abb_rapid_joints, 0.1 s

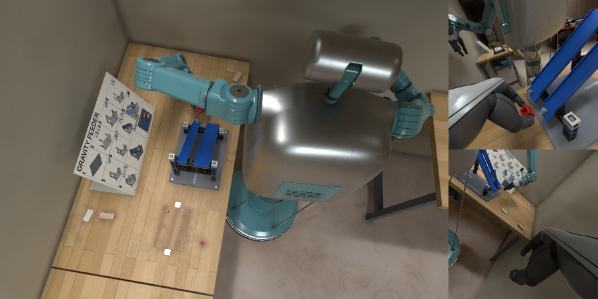R joints 40 43 -42 113 73 -74 -27, 411 -139 210, 0 0 -100, 25 97 0, 21, tips 15 22 125, 15 73 125, 6 43 74. L joints 77 72 -118 88 131 -69 -95, 239 386 105, -44 3 -90, 11 99 -2, 7, tips 15 -31 124, 15 -62 126, 6 -45 63. Torso joints 376. Base. Camera -393 281 1282, 36 -2 -93, 8 -100 5
T_ROB_R: MoveAbsJ [39.9,42.6,-41.6,113.1,73.1,-74.2,-26.6], vmax, fine, tool0;
T_ROB_R: g_MoveTo 21.4;
T_ROB_R: Set_thumb [15.4,21.5,124.5];
T_ROB_R: Set_index [15.0,72.7,125.2];
T_ROB_R: Set_middle [6.4,43.2,73.7];
T_ROB_L: MoveAbsJ [77.4,72.5,-118.2,88.3,131.0,-69.3,-94.7], vmax, fine, tool0;
T_ROB_L: g_MoveTo 6.9;
T_ROB_L: Set_thumb [15.4,-31.3,124.3];
T_ROB_L: Set_index [15.4,-61.6,125.7];
T_ROB_L: Set_middle [6.5,-44.8,62.8];
Set_torso [376.4];
Set_base [0.0,0.0,0.0];

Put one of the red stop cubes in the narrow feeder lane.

T_ROB_R: g_MoveTo 21.9;
T_ROB_R: Set_thumb [15.5,21.6,124.6];
T_ROB_R: Set_index [15.1,73.2,125.4];
T_ROB_R: Set_middle [6.4,43.3,73.9];
T_ROB_L: MoveAbsJ [77.2,70.6,-118.5,85.7,132.4,-74.2,-91.0], vmax, fine, tool0;
T_ROB_L: g_MoveTo 0.0;
T_ROB_L: Set_thumb [16.2,-39.7,122.2];
T_ROB_L: Set_index [16.6,-53.4,123.5];
T_ROB_L: Set_middle [6.5,-44.9,62.8];
